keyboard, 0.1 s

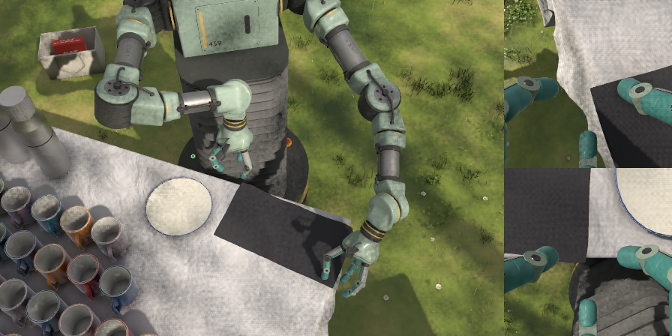R -104 1158 785, -7 98 -19, -63 10 77, 59, tips 0 -38 147, 33 19 147, -33 19 147. L 164 1271 492, -49 69 -52, -87 -36 34, 60, tips 0 38 147, 33 -19 147, -33 -19 147. Camera 1278, -4 83 56, 100 5 0

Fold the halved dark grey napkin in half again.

L> a4 s1
